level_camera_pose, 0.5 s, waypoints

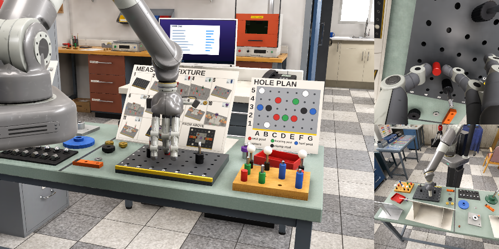R -59 409 1252, 0 100 -3, -6 -3 -100, 19, tips 0 -22 176, 30 100 174, 0 21 178, -30 95 176. Base. Camera 440, 0 26 97, 100 -1 0
R485602563500600497494497400019t500500500i500500500m500500500r500500500 B500500500

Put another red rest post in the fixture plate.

R485599563500600497494497400025t500496500i500524484m500502500r500528483
